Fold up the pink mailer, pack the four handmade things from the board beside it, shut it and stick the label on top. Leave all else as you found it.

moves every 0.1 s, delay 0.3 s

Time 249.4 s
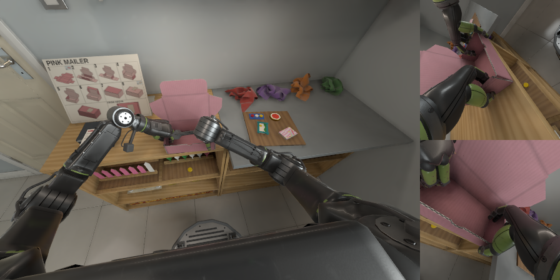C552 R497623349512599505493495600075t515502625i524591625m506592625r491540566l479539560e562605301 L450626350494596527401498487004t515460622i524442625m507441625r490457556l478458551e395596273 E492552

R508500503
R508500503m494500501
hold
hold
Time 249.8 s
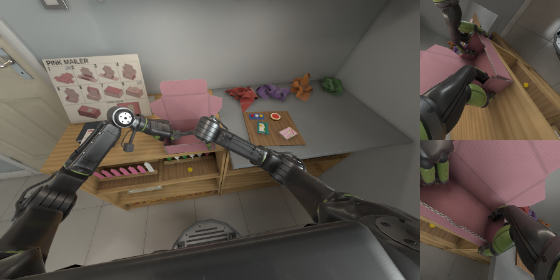C552 R498623349513599506493495600074t515502625i524591625m506592625r490540566l478539560e562605301 L450626350494596527401498487004t515460622i524442625m507441625r490457556l478458551e395596273 E492552

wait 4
R507503502m495501500
R506507502501505500500
R505509501
R504510501500504500500
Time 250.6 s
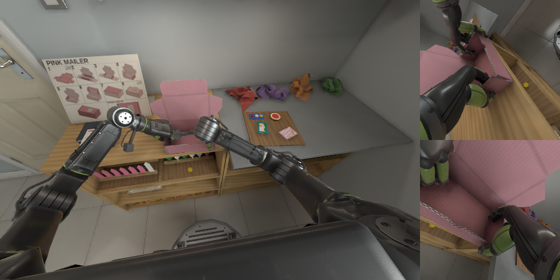C552 R498623349513599506493495600074t515502625i524591625m506591626r490540566l478539560e562604301 L450626350494596527401498487004t515460622i524442625m507441625r490457556l478458551e395596273 E492552

R503510501499503501500m495502500 L494507499
R503510501499503502500 L496507499
R502510500498502502500r501499501 L497506499
R502510500498502502500m496503500 L498506499
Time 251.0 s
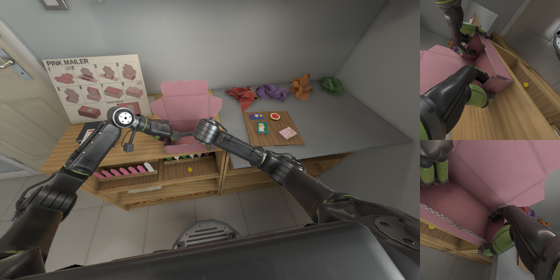C551 R497624350512599507495493600074t515502624i524591625m506591625r490541565l478539560e561605301 L450626351493596527401497487004t515460622i524442625m507441625r490456556l478458551e395596274 E492552

hold
R502510500m497504500
hold
Rm498504501r499499502
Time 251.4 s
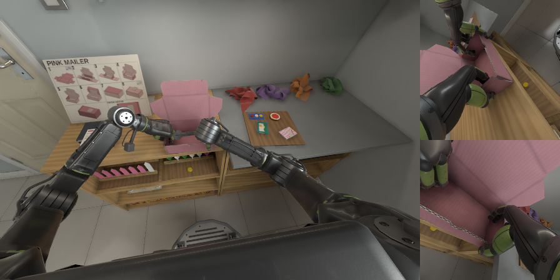C551 R497624350509599507496493600074t515501624i524591625m504590625r491540565l478539560e562606300 L450626351493596527401497486004t515461623i524442625m507441624r490457556l478458551e396596274 E492552

R502509500m498505501
R500503500499501500500t501501500m499505501 L498505499
R498496500500500500500 L500505499i497514494
R498492499499499501500m499504500
R498490499497498501500m500502499
R499491498496497501500m500500499r500501499
R499493498496497501500m500499499 Lt504475488i499513495
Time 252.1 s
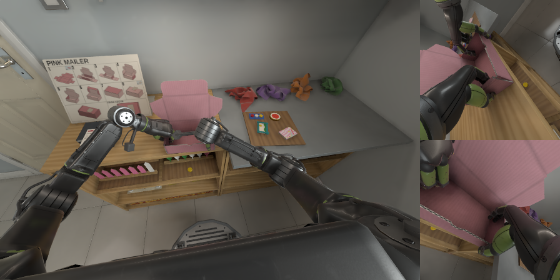C552 R497624349510599507495494600076t515502624i524591625m504594626r490539567l478539560e561606300 L450626350493596527401497486004t515461623i523443625m507442624r490457556l478458551e396596274 E492552

R500495498497499501500m500498500
Rm501497500
R501499499500500500500
Rm500497500
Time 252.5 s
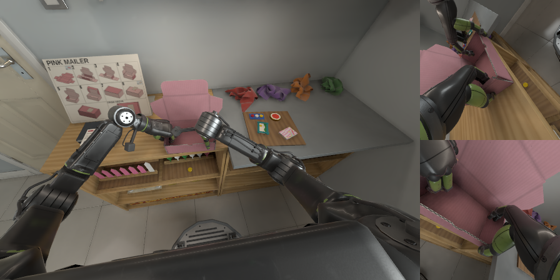C552 R496620348508600501490499600076t515502624i524591625m505595625r490540566l478539560e561604302 L450626350493596526401497486004t515461623i524443625m507442624r490457556l478458551e396596274 E492552

Rm500497500
R502500499500498500500
R505500498501491499500
R508500497502485499500m499498500
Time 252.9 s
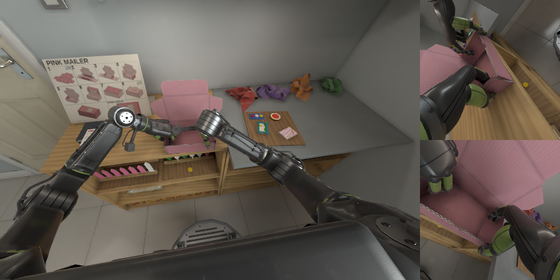C552 R496620348508600501490500600075t515502624i524591625m506594625r490540566l478539560e561604302 L450626350493596527401497486004t515461623i525443625m507442624r490457556l478458551e396596274 E492552

R509501496502482499500m499498500
R508501496501482499500
R508500498501482498500e524493499
R508500499502481498500
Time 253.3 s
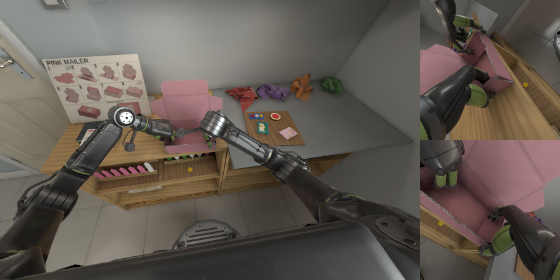C552 R498620347509600504474498597074t515502624i524591625m507592625r490540566l478539560e568604300 L450626350493596527401497486004t515461623i525443625m507442624r490457556l478458551e396596274 E492552

R507500501502481499500
R507500501501482499500
R507500502501482499500
R507500502502482499500
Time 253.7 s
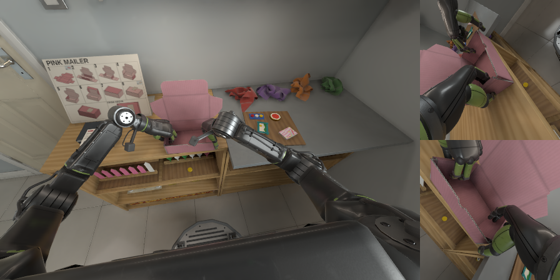C552 R501620347510599509451497587074t515502624i524591625m506592625r490540566l478539560e576602300 L450626350493596527401497486004t515461623i525443625m507442624r490457556l478458551e396596274 E492552

R508500502502482499500 Lm498511495
R508500502502481499500
R506500504501481499500
R505500505501482498500m500498501
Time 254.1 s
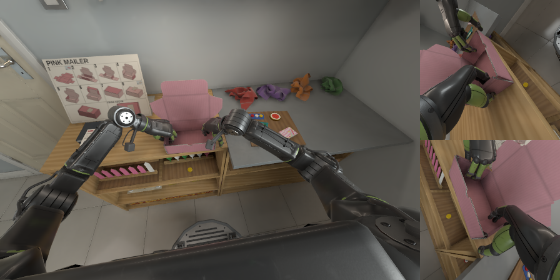C552 R504621348508599515426496567074t515502624i524591625m506592625r490540566l478539560e586597298 L450626350493596527401497486004t515461623i525443625m507442624r490457556l478458551e396596274 E492552

R505500505502482498500
R505500505502482499500
R504500505502482499500m500499500
R504500506502481499500
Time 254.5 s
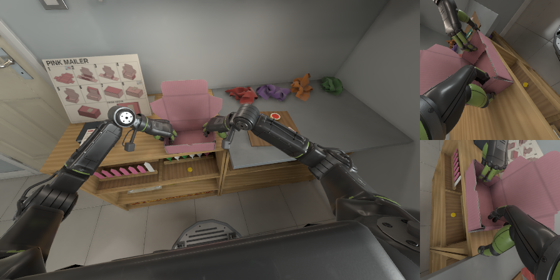C552 R506621350506598519410497544074t515502624i524591625m506591625r490540566l478539560e591593299 L450626350493596526401496486004t515461623i525443625m506442624r490457556l478458551e396596274 E492552

R503500507501482498500
R502500507501482498500
R502501507502482499500
R502501506502484499500t500505500m500500499
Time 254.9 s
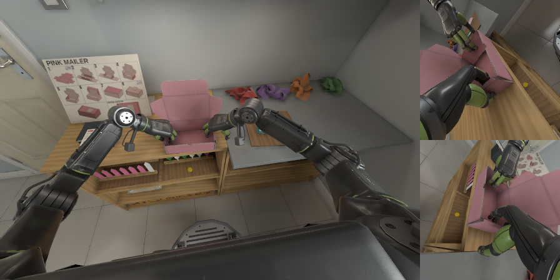C552 R508621352502597523402497520074t515502624i524591625m506591626r490540566l478539560e592591300 L450626350493596526401496486004t515461623i525443625m506442624r490457556l478458551e396596274 E492552

R499501503501491499500
R497501500500497499500t499510500
R495501499t500506500i499495500m500496500r500500499l500500499
R494501499501500498500r500500498l500500498
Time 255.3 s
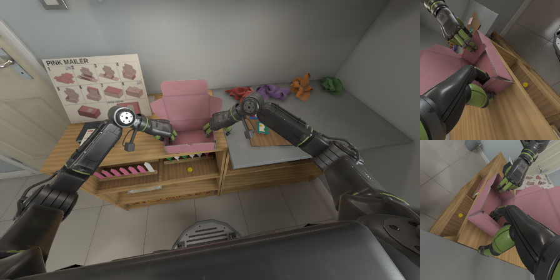C552 R509621355498597525400499494074t516503624i524593625m506591625r490540566l478539560e591588302 L450626350493596526401496486004t515461623i525443625m506442624r490457556l478458551e396596274 E492552

R494501499501500497500t500504500i500493500m500493500
R494501499500500497500t500505500i500493500m500494500r500501498l501500498
R494502499500500498500t500505500i500494500m500495500
R495502499500500498500t500505499i500494500m500496500
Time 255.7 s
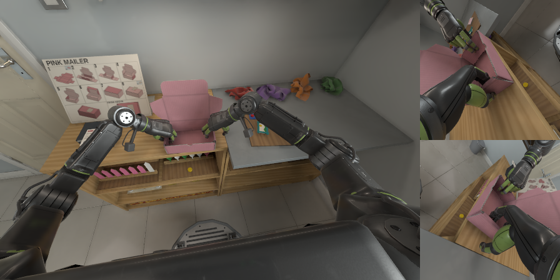C552 R507622356499597525400501491063t515511624i523590625m506589625r490540565l478539559e588588303 L450626350493596526401496486004t515461623i525443625m506442624r490457556l478458551e396596274 E492552

R496503499500500498500t500504499i500495500m500496500
R496503499t500504500i500495500m500495500r500500499
R496504499501500499500t500504500i500495500m500496500
R497504499t500504500i500495500m500496500
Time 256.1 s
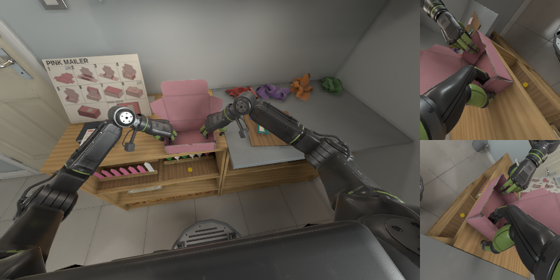C552 R504623355502597525401505491050t515517624i523583625m506582625r490541563l479539557e586588305 L450626350493596526401496486004t515461623i525443625m506442624r490457556l478458551e396596274 E492552

Rt500504500i500496500m500496500
R501500500t500504500i500496500m500496500 Lt503474487i496513494
R502500500500500501500t500504500i500496500m500497500
Rt500504500i500495500m500497500
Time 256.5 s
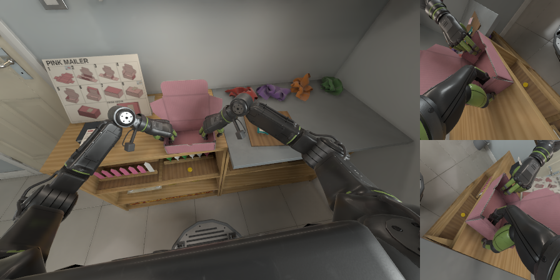C552 R503625355504597526401506491040t515522624i523577625m506577625r490541563l479539557e584589305 L450626350493596526401496486004t515461623i525443625m506442624r490457556l478458551e396596274 E492552

R501499500t500503499m500497499
Rt500503499i500495499m500496499 L499505499
Rt500503499i500495499
Rm500497500
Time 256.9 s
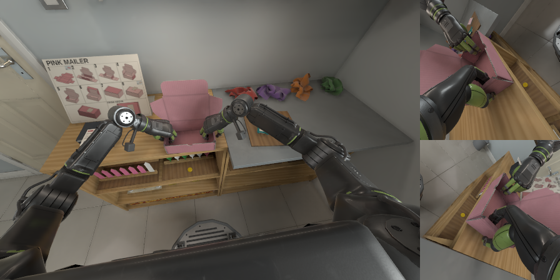C552 R503625355503597526401505491032t515527624i523574625m506573625r490541563l479539557e585589305 L450626350493596526401496486004t514461623i523443624m506442624r490457556l478458551e396596274 E492552

Rt500503500i500496500m500497500
Rt500504500i500496500m500497500
R501499500500500502500t500505499i499495499m500496499
R501499500499500503500t500506499i499494499m500495499l500501499
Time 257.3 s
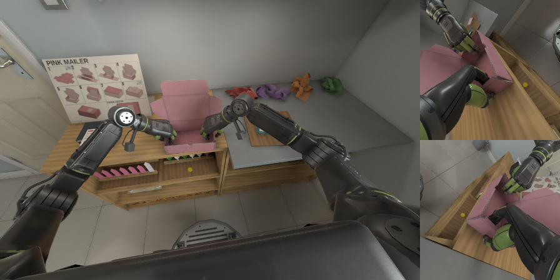C552 R503625355503597526401505491025t516530623i524571625m506569624r490541563l479539557e585589305 L450626350493596526401496486004t514461623i523443624m506442624r490457556l478458551e396596274 E492552

R502500500499500503500t500506498i499493499m500495499r500500499
R501500499500500503500t500506498m500495499
R501499499500501503500t501507498i500494499m500495499
R501499499500500503500t501508498i500495499m500495499r500500499
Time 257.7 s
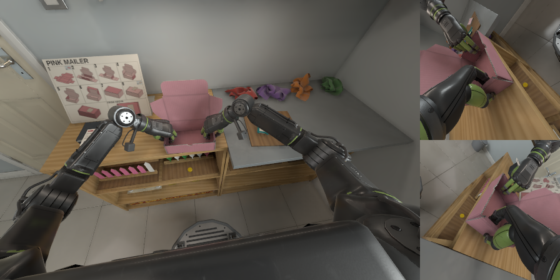C552 R503625356500597525400503491017t516535622i523567625m506566624r490541563l479540556e585590305 L450626350493596526401496486004t514461623i523443624m506442624r490457556l478458551e396596274 E492552

R500499499500500503500t501510498i500495499m500495499
R500499500t501511496i499494498m499494498l500500499
R500499500500500501500t501513495i499493498m499493497
Rt501514495i499492498m499492497
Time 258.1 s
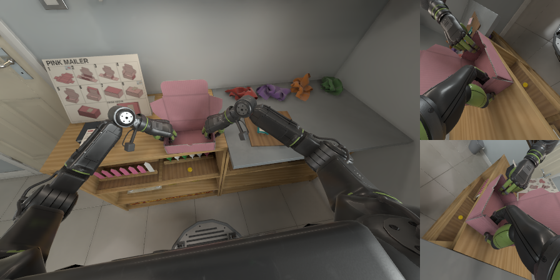C552 R503625355496597525400498491010t516538622i523563624m506563624r490541562l479540556e587590303 L450626350493596526401496486004t514461623i523443624m506442624r490457556l478458551e396596274 E492552

Rt502514495m500492497r500501499
Rt502516494i499493498m500492497 Li498512496m500510496
Rt502517493i499492498m500492497
Rt502518493m500492497r500500499l501500499
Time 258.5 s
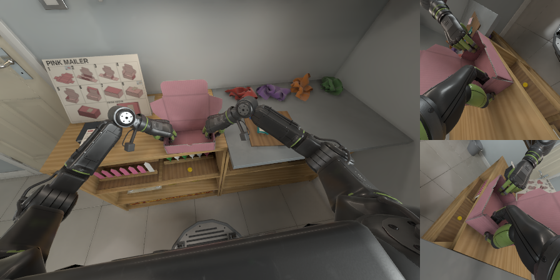C552 R503625356494597525400497491007t516539622i523561624m506561624r490541561l478540555e587591303 L450626350493596526401496486004t514461623i523443624m506442624r490457556l478458551e396596274 E492552

Rt502520491i499491497m499491496
Rt502521491i499491497m499490496
R500499499500500501500t502522490i498490497m499489496
Rt503523489i498489496m500489495r500500499
Rt503525488i498488495m500487494l500501499
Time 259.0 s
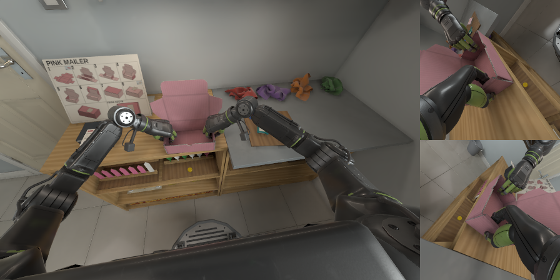C552 R504625356494597525400497491004t516540622i523559624m506559624r490542560l479540554e587591303 L450626350493596526401496486004t514461623i523443625m506442624r490457556l478458551e396596274 E492552

hold
R499499499499500501500t503527487i498487495m499486494
Rt504528486
Rt504529485i498486495m498486493r499501499
Rt504530484m498485492l500500499
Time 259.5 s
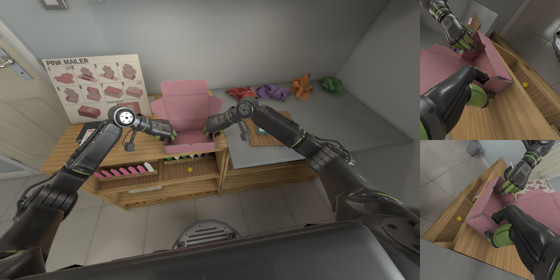C552 R504625356493597525401495491003t516540622i523559624m507559624r490542559l479541553e587591302 L450626350493596526401496486004t514461623i523443625m506442624r490457556l478458551e396596274 E492552

R499500499
Rt504532483i498485494m498484492r500500499
Rt505533481i498484493
R500500499500500502500t504530484i498486494m498485492r500501499
R500500500500500504500t503523490i499490496m500488495r500501498l500501499
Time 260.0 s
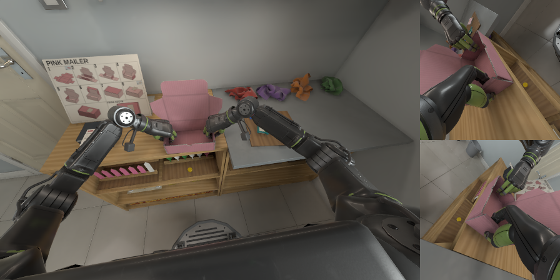C552 R504625356492597524401494491003t516540623i523558625m508558624r490542558l478541552e587591302 L450626350493596526401496486004t514461623i523443625m506442624r490457556l478458551e396596274 E492552

R500501500500500506500t502517493i499493497m500491496
R500501500499500507500t502514495i499495498m500493497
R500503500499500505500t501511496i499496499m500494497 Lt503474487i498513495
R499508500t501509497i499497499m500495498
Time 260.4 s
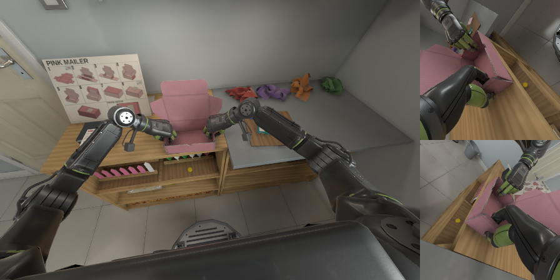C552 R504625356488596524401490491003t516540623i524558625m506559625r490543556l478542551e588592302 L450626350493596526401496486004t514461623i523443625m506442624r490457556l478458551e396596274 E492552

R498510500501501497500t501508497i500497499
R498510499501501492500t501507498i500498499m499496498
R498510499500500489500t501507498
R498510499500500488500t501506498i500499500m500497499
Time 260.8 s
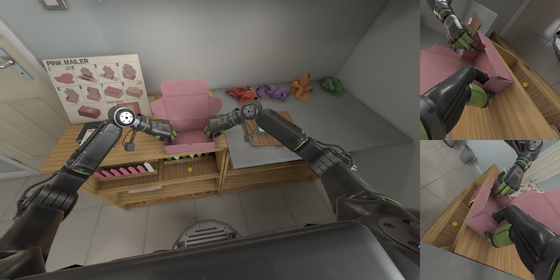C552 R503626356483596524402484491005t515539623i523559625m507559625r490543556l478542551e589593300 L450626350492596526401496486004t514461623i523443625m506442624r490457556l478458551e395596274 E492552

R499510500499500490500
Rm500498500
R501508500499500498500
R501508499
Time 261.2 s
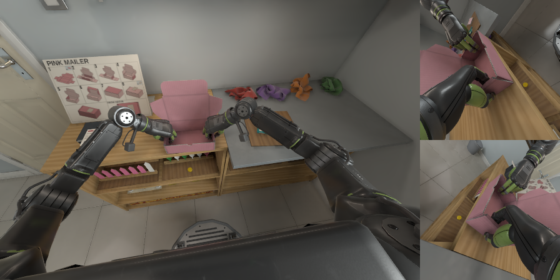C552 R503626356496596526400499491006t515538623i524559625m506559624r490543555l478542551e587591303 L450626350493596526401496486004t514461623i523443625m506442624r490457556l478458551e396596274 E492552

hold
Rt501506498
Rt501503500m500499500
R500507500t500501500i500500501m500499500r500500501
R500506500t500498500i500502500m500502500r500500501
R501504500t500496500i500505500m500505500r500500501
R501500500t500500499i500501500m500501500r500500501
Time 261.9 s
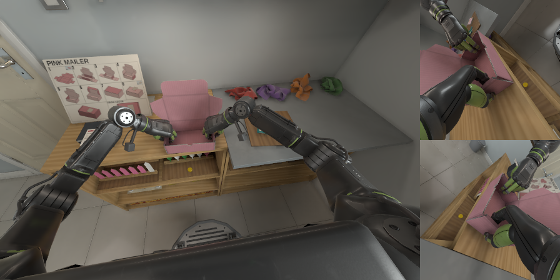C552 R503626356498596526400501491006t515537623i524559625m506559625r490543554l478542551e586591304 L450626350493596526401496486004t514461623i523443625m506442624r490457556l478458551e396596274 E492552

R502495500t500499500i500502500m500502500r500500501
R501491500t500492500i500507500m500507500r500499502l500499501
R500488500t500490501m500508500r500498506l501498505
R500490499i500506500r500498504l500499503
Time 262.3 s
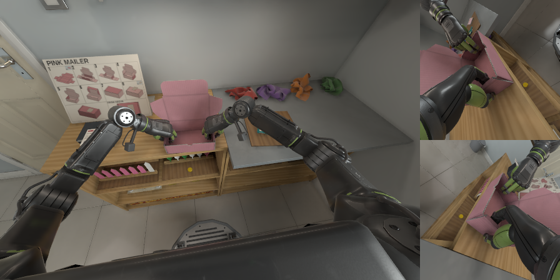C552 R503626356499597526400501491012t515535623i524562625m506561625r490543555l478542551e586590304 L450626350493596526401496486004t514461623i523443625m506442624r490457556l478458551e396596274 E492552

Rt500496500m500503500r500497504l501499505
Rt500498500r500499505l500500503
Rl500500502
Rr500501503l500500502
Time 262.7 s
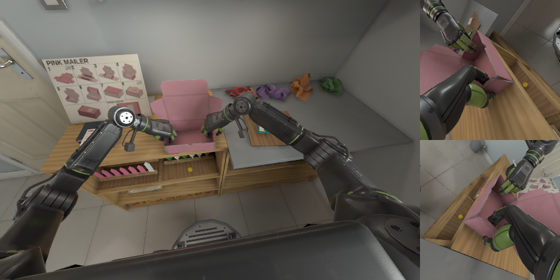C552 R503622356499597525400501491028t515526624i524569625m506569625r490541560l478540555e586589305 L450626350493596526401496486004t514461623i523443625m506442624r490457556l478458551e396596274 E492552

R500488500r500500502
R500468500
R500460499499504501500t500498500i500502500m500501500l501499501
R500467497497510503500
